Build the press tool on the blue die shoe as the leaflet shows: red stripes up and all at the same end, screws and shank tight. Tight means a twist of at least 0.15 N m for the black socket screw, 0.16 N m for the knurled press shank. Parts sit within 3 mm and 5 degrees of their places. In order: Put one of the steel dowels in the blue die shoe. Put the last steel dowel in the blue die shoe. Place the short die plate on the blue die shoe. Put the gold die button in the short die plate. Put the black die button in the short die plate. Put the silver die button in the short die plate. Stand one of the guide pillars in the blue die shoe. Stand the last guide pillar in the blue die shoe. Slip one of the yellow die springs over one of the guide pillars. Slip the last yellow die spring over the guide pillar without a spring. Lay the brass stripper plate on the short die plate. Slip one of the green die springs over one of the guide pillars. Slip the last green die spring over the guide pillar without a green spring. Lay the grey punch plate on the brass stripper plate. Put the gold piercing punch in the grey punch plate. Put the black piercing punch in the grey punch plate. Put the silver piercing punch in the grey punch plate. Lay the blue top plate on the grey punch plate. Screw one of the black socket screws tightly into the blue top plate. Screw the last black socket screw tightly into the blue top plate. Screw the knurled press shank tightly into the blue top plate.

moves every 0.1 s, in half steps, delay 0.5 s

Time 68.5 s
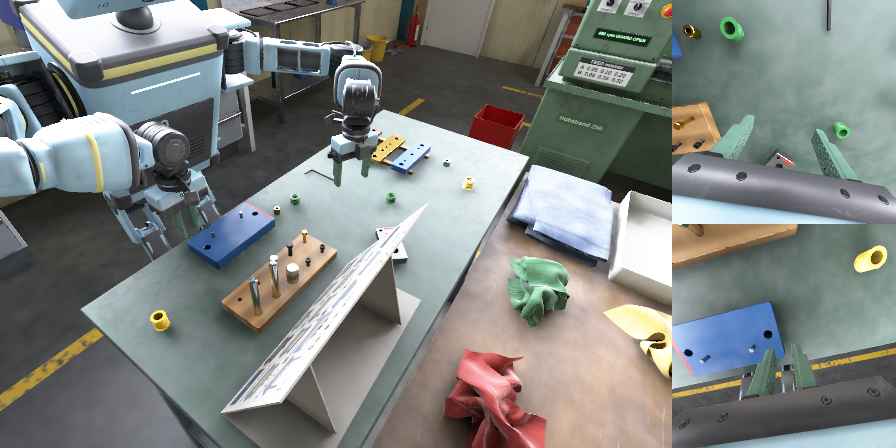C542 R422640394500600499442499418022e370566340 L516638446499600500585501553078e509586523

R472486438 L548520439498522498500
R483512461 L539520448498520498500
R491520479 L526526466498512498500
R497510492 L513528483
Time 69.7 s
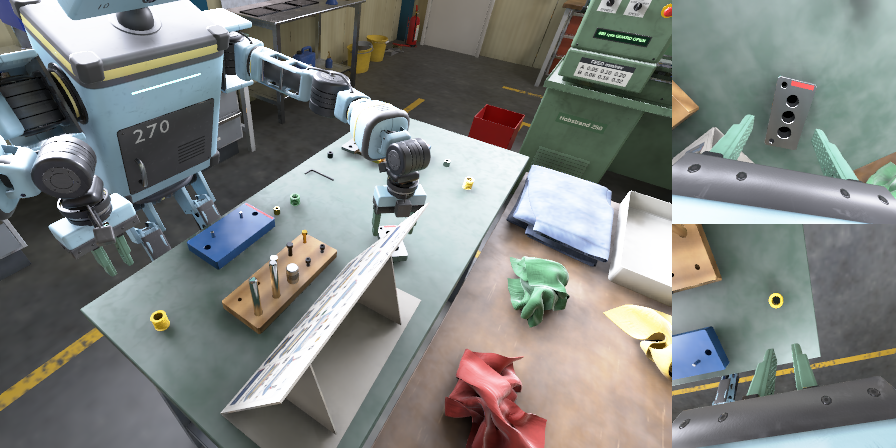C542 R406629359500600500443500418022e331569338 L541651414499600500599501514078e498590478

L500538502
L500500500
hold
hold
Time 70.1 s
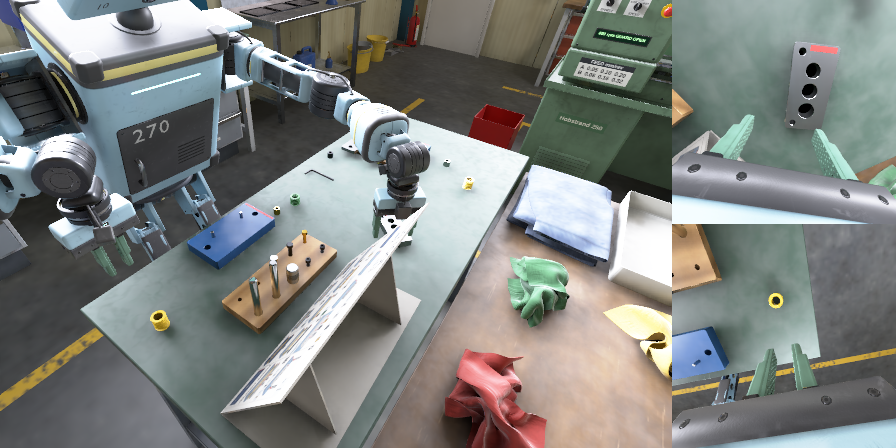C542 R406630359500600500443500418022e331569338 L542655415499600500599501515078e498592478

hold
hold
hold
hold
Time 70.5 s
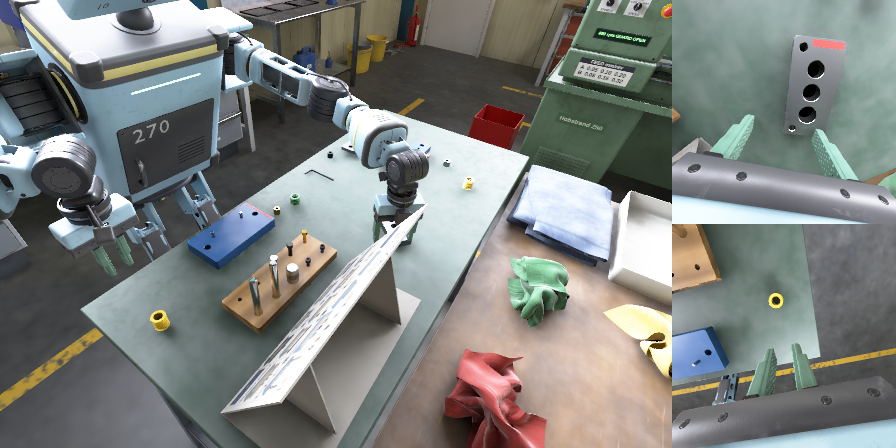C542 R406629359500600500443500418022e331569338 L542659415500600500599500515078e497594477

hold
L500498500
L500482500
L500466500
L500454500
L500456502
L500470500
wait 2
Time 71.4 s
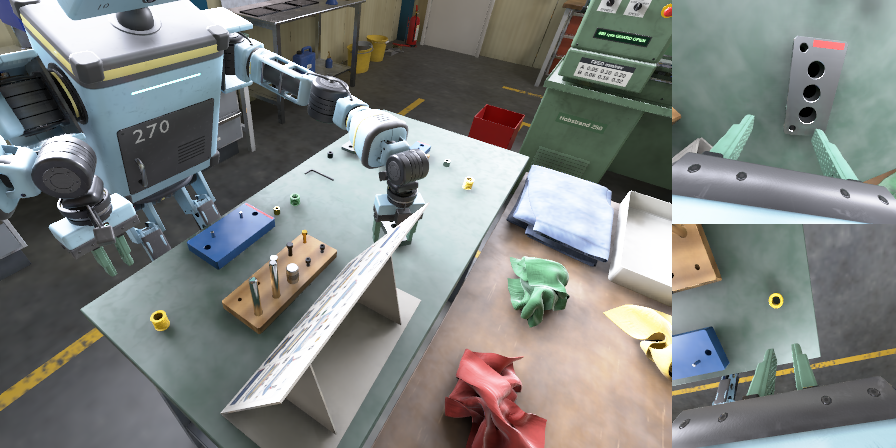C542 R406630359500600500443500418022e331569338 L542656415499600500599500515078e498592478

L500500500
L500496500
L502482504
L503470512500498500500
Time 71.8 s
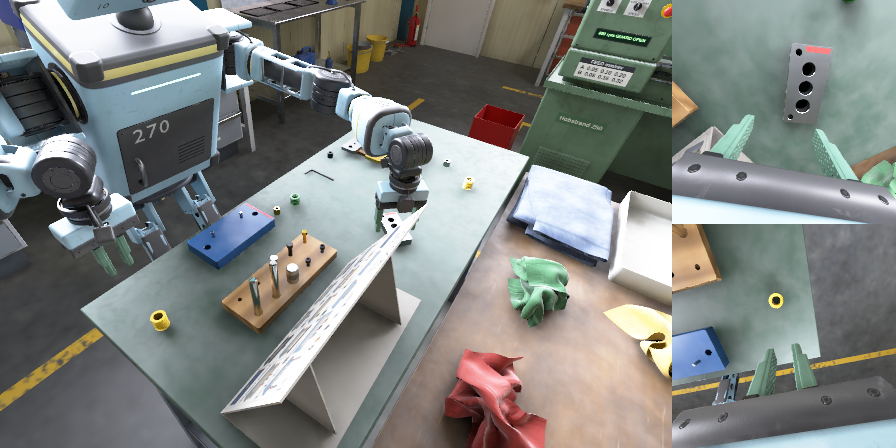C542 R406629359500600500443500418022e331569338 L542649415500600500599500515078e499590479

L510480537500490500500
L514502557500484500500
L516520557500484500500
L511526541500486500500
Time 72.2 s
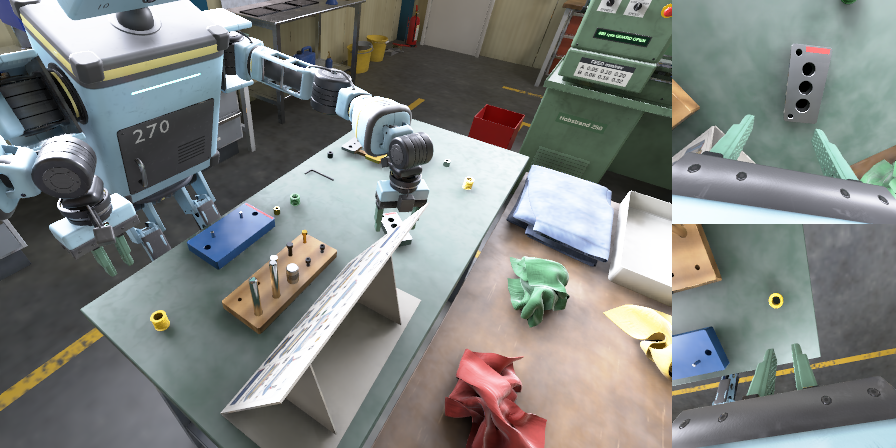C542 R406630359500600500443500418022e331569338 L542648415499600500599501515078e499589479

L503528522
L499526510
L500516502
hold
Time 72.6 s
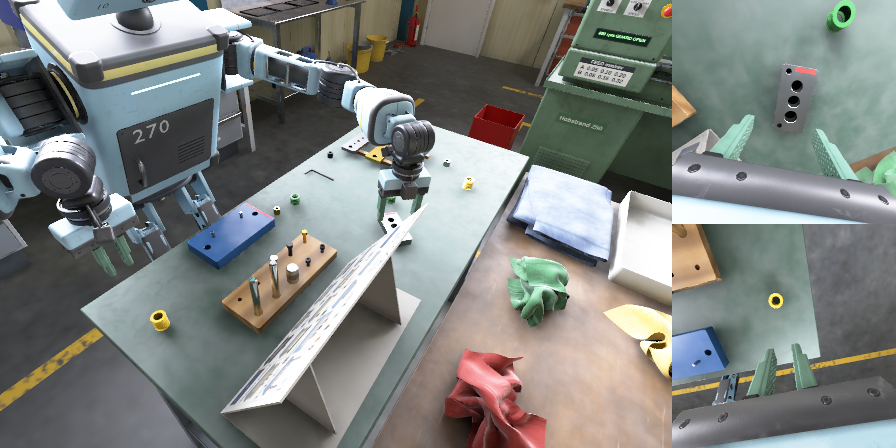C542 R406630359500600500443500418022e331569338 L545646424500600500597500523078e503589488

hold
hold
L500514500e500498498
L502530502
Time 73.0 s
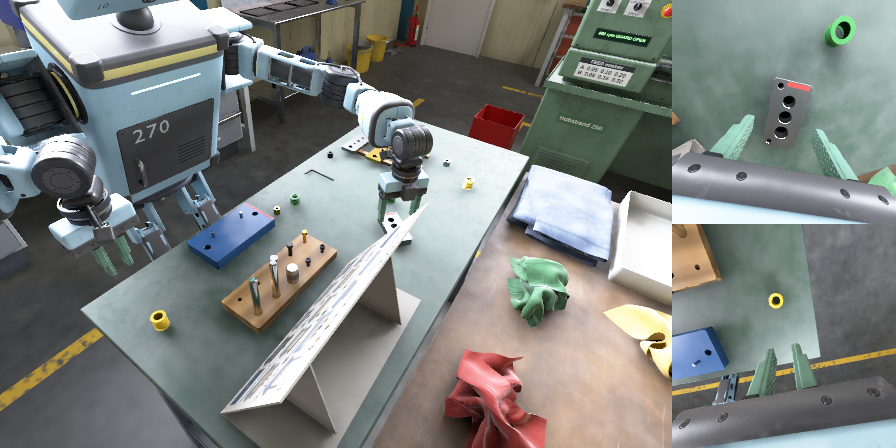C542 R406630359500600500443500418022e331569338 L545651429500600500596500527078e505592494

L502540502
L500542502500500502500
L500534500
L500526500
L500514500
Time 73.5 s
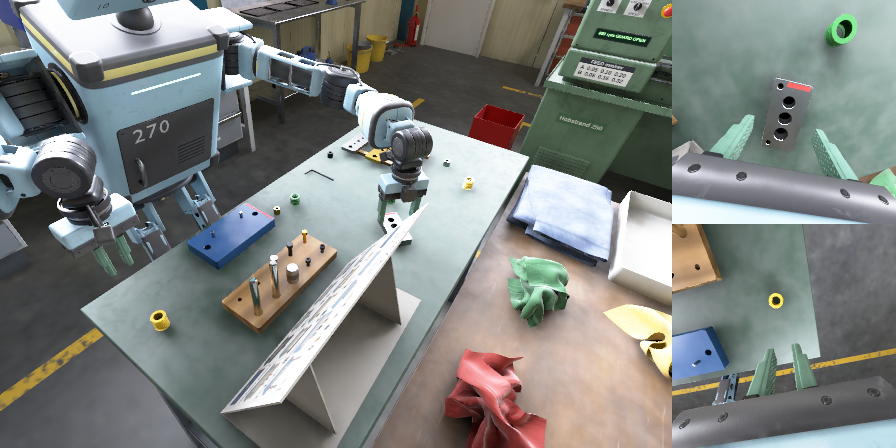C542 R406629359500600500443500418022e331569338 L545653429500600500596500527078e505592494

hold
hold
L500500500500500500460
L500500500500500500460
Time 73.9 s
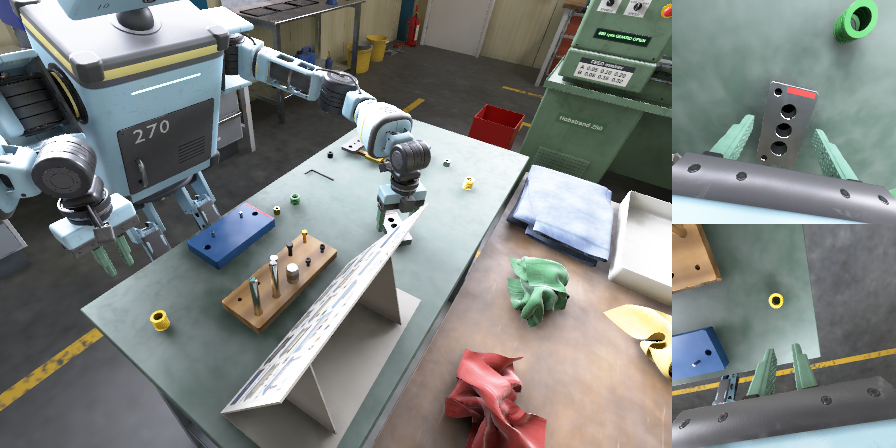C542 R406630359500600500443500418022e331569338 L546661429499600500596501527078e504596493

L500500500500500500460
L500500500500500500460
L500500500500500500490
L500500500500500500490
L500500500500500500490
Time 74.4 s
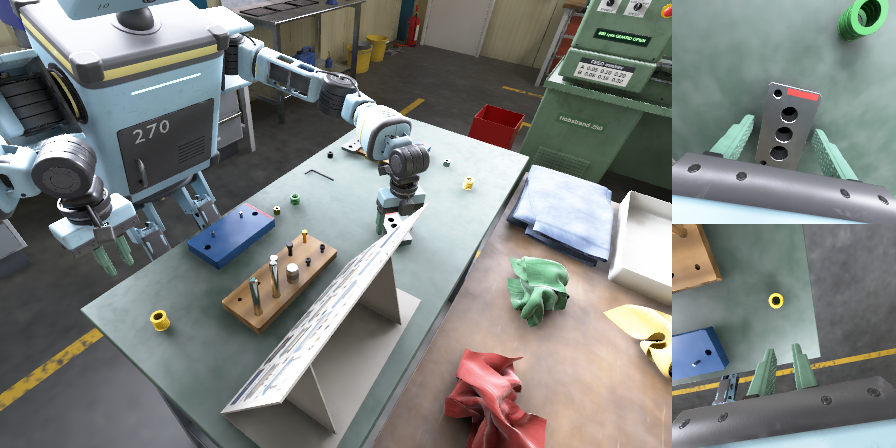C542 R406629359500600500443500418022e331569338 L546663429499600500596501527077e503597492

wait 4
L498476500
L492450499
L472426494498506498500
L444420492498514500500
L418440491500520500500e512476533
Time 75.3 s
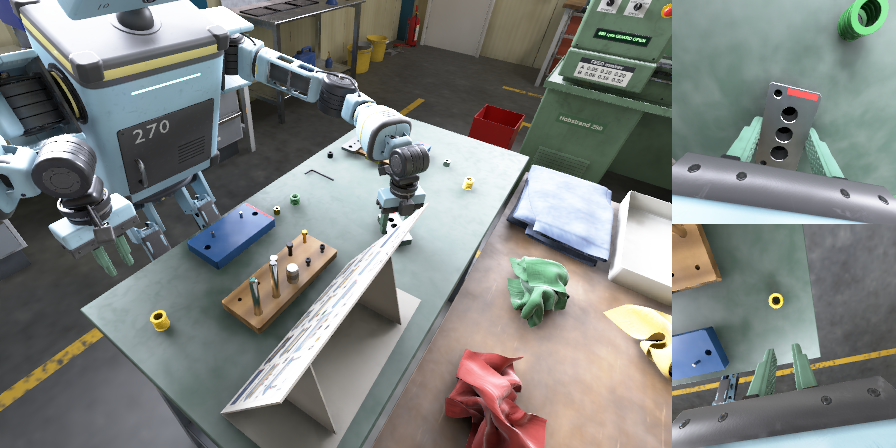C542 R406630359500600500443500418022e331569338 L546663429499600500596501527056e503597492

L404464490500524500500e508484527
L396482489500526500500e505494518
L396482489500524502500e503498510
L394484489500524502500e502496500
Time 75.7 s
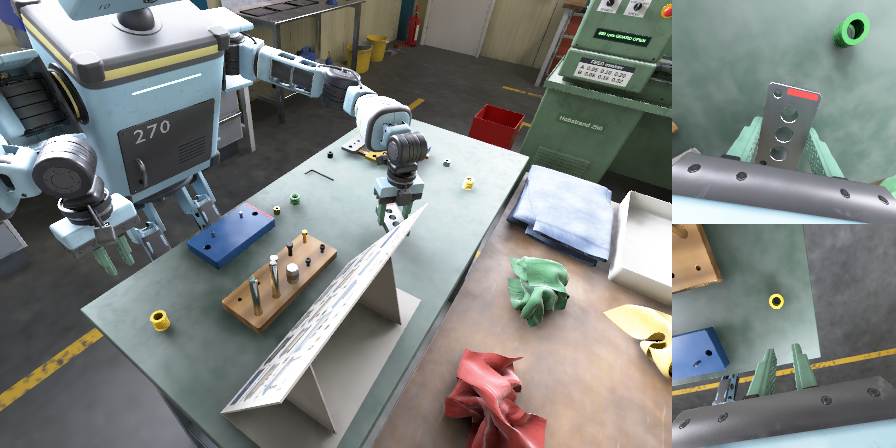C542 R406629359500600500443500418022e331569338 L541653428500600500597500524056e505594496

L394484489500524500500
L395482487500524500500
L395484487500526502500
L395484487500526502500
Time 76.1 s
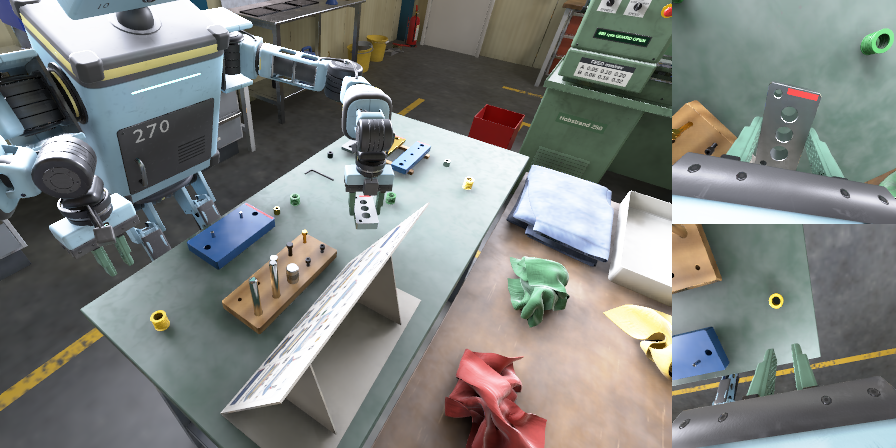C542 R406629359500600500443500418022e331569338 L521646426500600500600500506056e507590502

L395484487500524500500
L397484487500524500500
L397484487500526500500e485494453
L397482487500524500500e481492447
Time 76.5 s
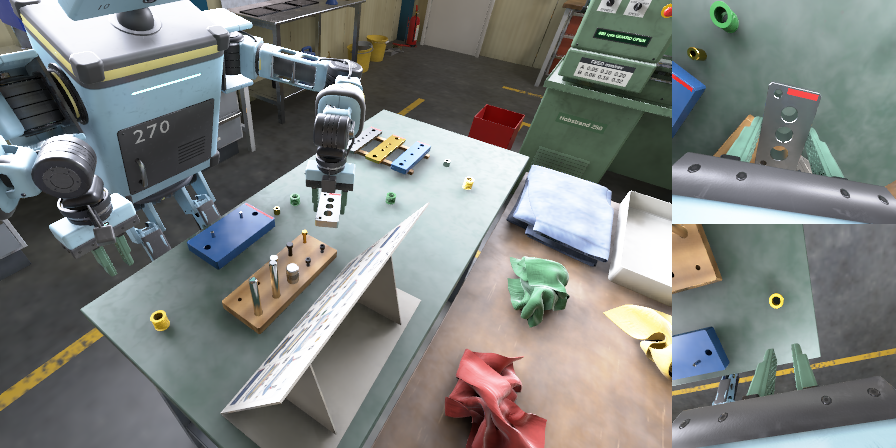C542 R406629359500600500443500418022e331569338 L498644424500600500599500488056e507590501

L396482489500524500500e478494442
L396484489500524500500e474496440
L398488491500524500500e470496438
L408506492500522502500e470506446
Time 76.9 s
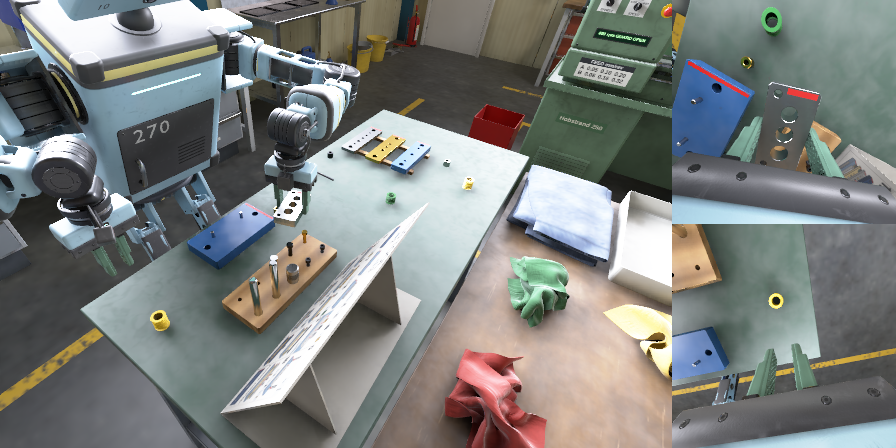C542 R406629359500600500443500418022e331569338 L473641421500600500595500467056e504591492

L426528493500518502500e471518456
L456534497500512500500e480522475
L482534501e491520491
L498526500e498514500
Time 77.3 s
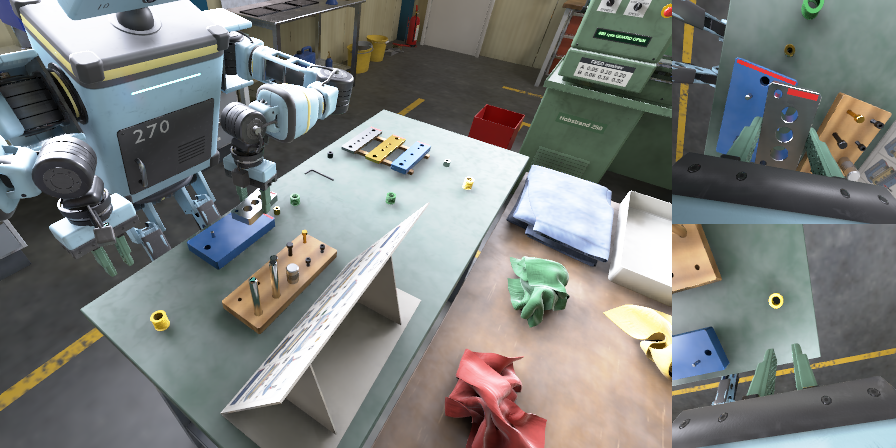C542 R406629359500600500443500418022e331569338 L453639419500600500588500453056e500590482

L500518500e500510502
L500506500e500504502
L500498500e500498500
Le500498500
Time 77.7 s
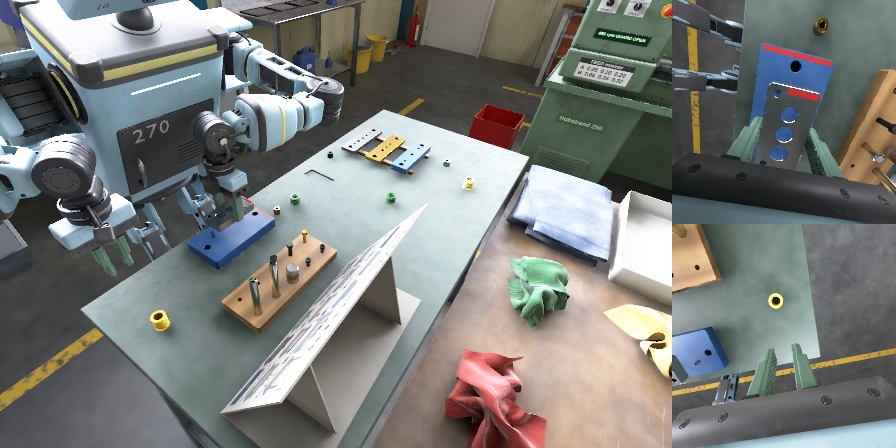C542 R406629359500600500443500418022e331569338 L440645417500600500582500443056e494593472

hold
L500496500
L500500500
L500502500
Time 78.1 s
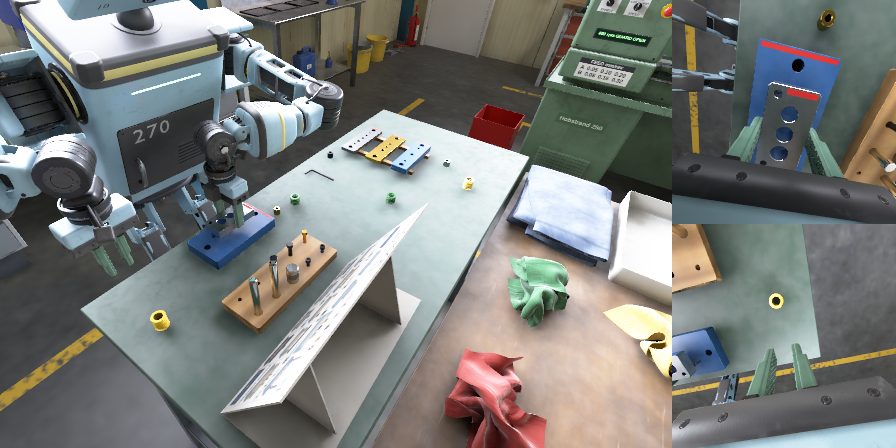C542 R406629359500600500443500418022e331569338 L439649417500600500582500443056e494596473

L500502500
L500502500
L500502500
L500504500
L500504500
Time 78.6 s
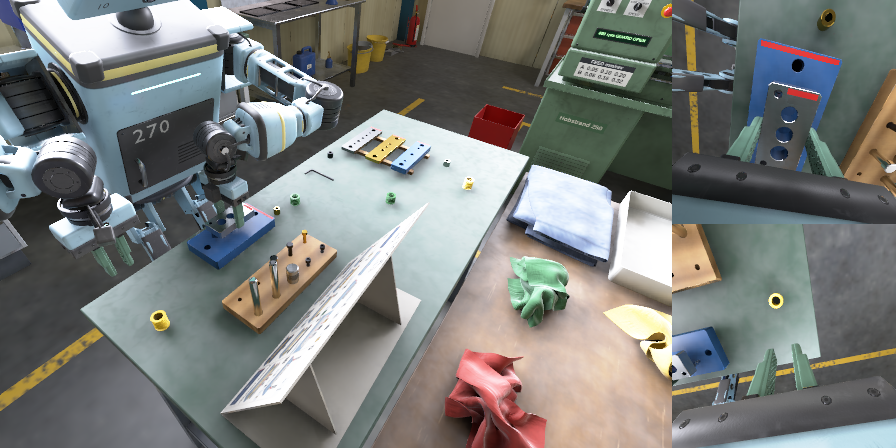C542 R406630359500600500443500418022e331569338 L440650417500600500582500443056e494596473

L500506500
L500506500
L500504500
L500504500
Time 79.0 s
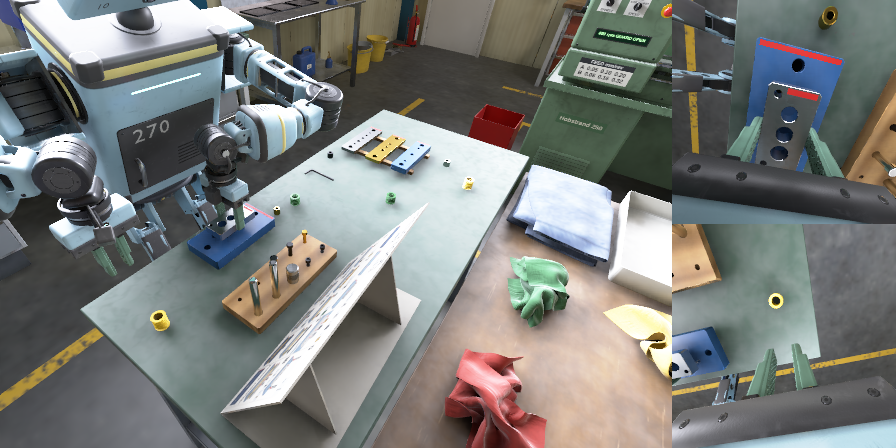C542 R406630359500600500443500418022e331569338 L440651417500600500582500443056e494597473

L500504500
L500502500
hold
hold
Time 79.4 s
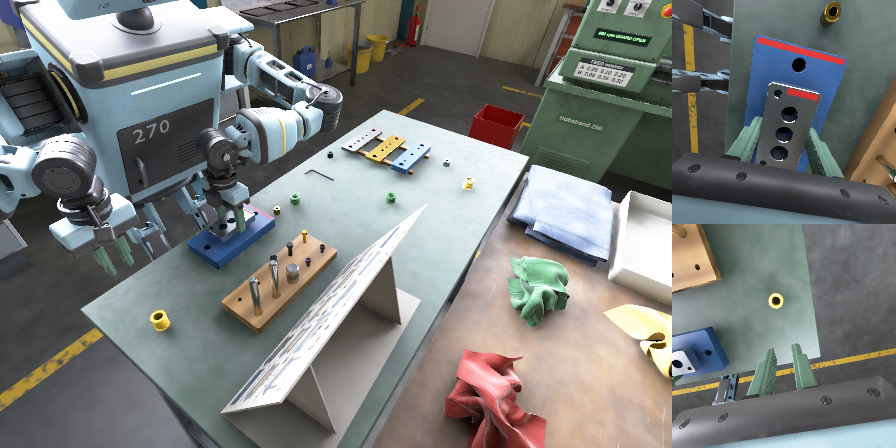C542 R406630359500600500443500418022e331569338 L440654417500600500582500443056e493598473

hold
L500500500500500500514
hold
hold
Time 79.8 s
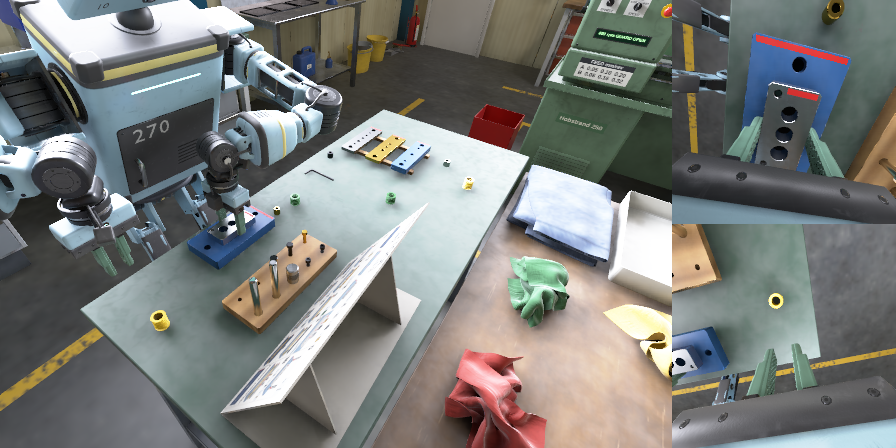C542 R406630359500600500443500418022e331569338 L440655417500600500582501443056e493599473

L500500502
L500490502
L500472502
L506458506500506500500
L513456515500520500500
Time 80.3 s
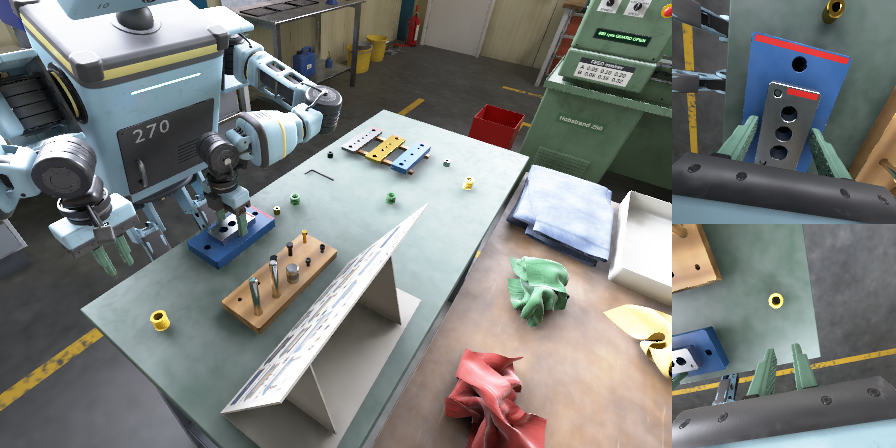C542 R406629359500600500443500418022e331569338 L440656417500600500582500443070e493600473

L524468526500538500500
L536484538502556500500e529476542
L541494547500568500500
L543500549500572500500
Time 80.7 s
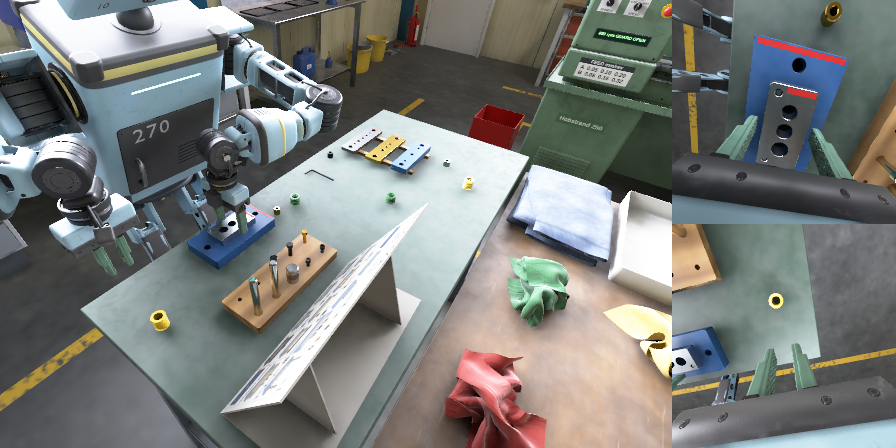C542 R406630359500600500443500418022e331569338 L440653417500600500582500443070e493598473

L545502549500572500500
L545500549500570500500
L543502547500570500500
L543504545502572498500
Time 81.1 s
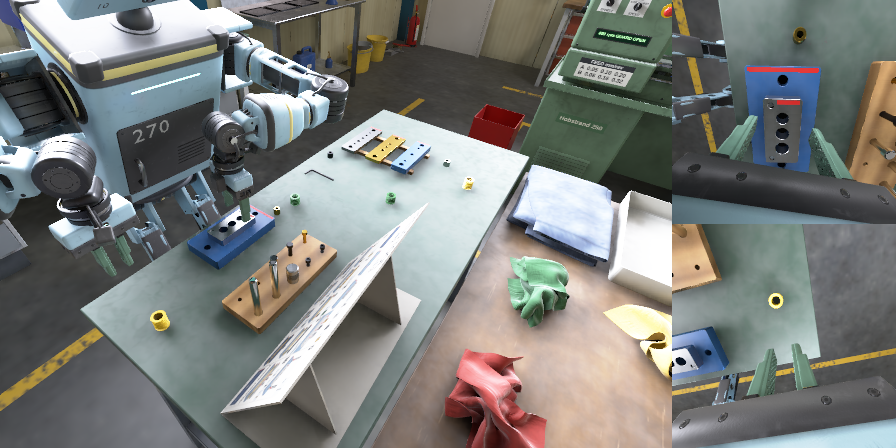C542 R406630359500600500443500418022e331569338 L445646423500600501564501423070e498593479

L538512539502562498500
L528524528500544500500
L517532517500526500500e504508526
L507534509e501508512
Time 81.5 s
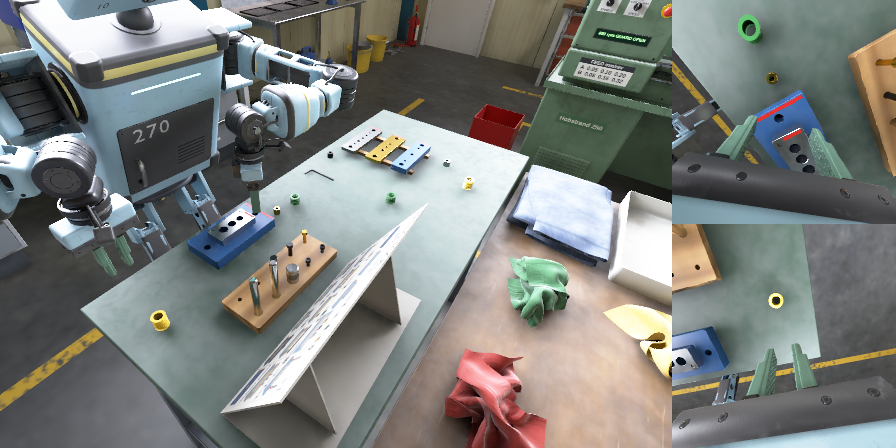C542 R406630359500600500443500418022e331569338 L454646434500600500515500401070e504591493

L502526502500502500500
hold
hold
hold
